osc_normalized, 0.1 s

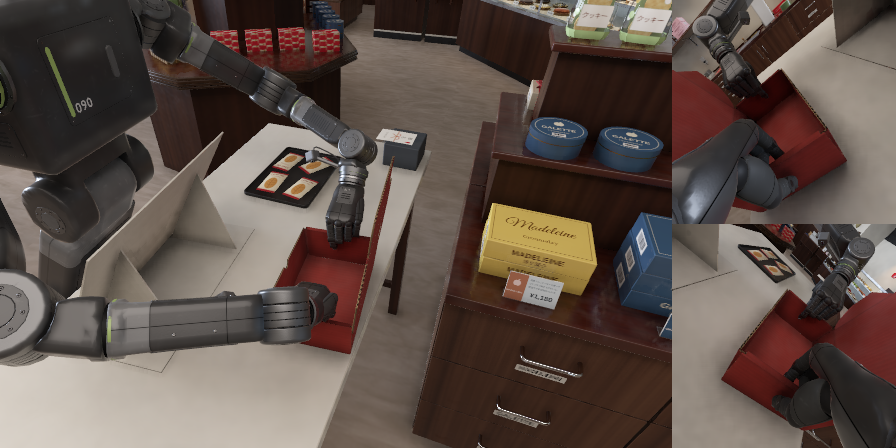R 481 -118 853, 0 10 -100, -5 99 10, 0, tips 15 38 124, 17 56 123, 7 46 62, -10 43 56, -22 42 51. L 467 118 850, 0 -13 -99, -4 99 -13, 1, tips 15 -32 124, 17 -51 122, 7 -46 61, -10 -43 56, -22 -42 51. Base. Camera 667 -559 1470, -22 75 -62, 96 29 1

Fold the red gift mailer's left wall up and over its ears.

[0.002, 0.006, 0.000, 0.002, 0.006, -0.029, 1.00, 0.000, 0.000, 0.000, 0.000, 0.000, 0.000, 0.000, 0.000, 0.000, 0.000, 0.000, 0.000, 0.000, 0.000, 0.000, 0.028, 0.005, 0.001, 0.004, 0.004, -0.023, 1.00, -0.002, 0.008, 0.008, 0.000, 0.000, 0.000, 0.000, 0.000, 0.000, 0.000, 0.000, 0.000, 0.000, 0.000, 0.000, 0.000, 0.000, 0.000]
